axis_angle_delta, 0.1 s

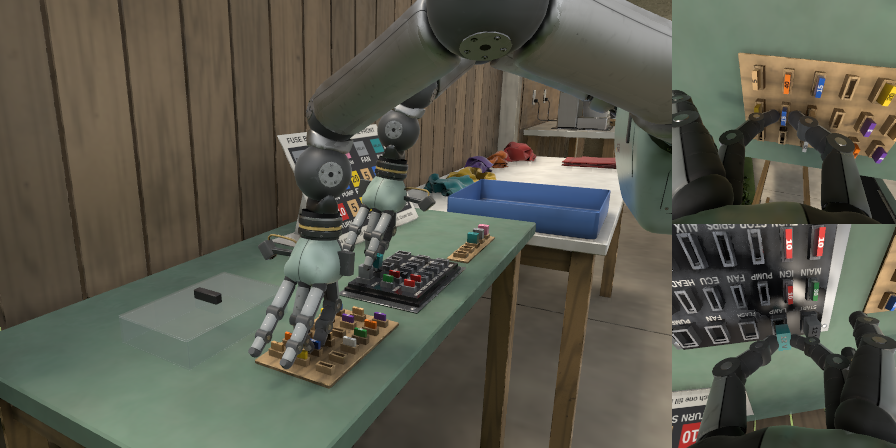R 538 52 66, 14 10 -99, 16 98 12, 9, tips 0 -14 144, 23 79 145, 0 13 146, -23 79 145. L 536 351 30, 2 12 -99, -17 -98 -12, 9, tips 0 14 145, 23 -101 131, 0 -13 147, -23 -96 135. Base. Camera 262 951 373, 36 -90 -26, -93 -37 -1

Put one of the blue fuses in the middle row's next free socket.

right position: 0.0 0.0 0.0; gripper: 0.0; thumb: 0.0 2.2 -1.1; index: 0.0 0.0 0.0; middle: 0.0 -3.2 -1.9; ring: 0.0 0.0 0.0
left position: 0.0 0.0 0.0; gripper: 1.0; thumb: 0.0 0.0 0.0; index: 0.0 -0.3 -0.2; middle: 0.0 0.0 0.0; ring: 0.0 -0.4 -0.4
base: 0.0 0.0 0.0
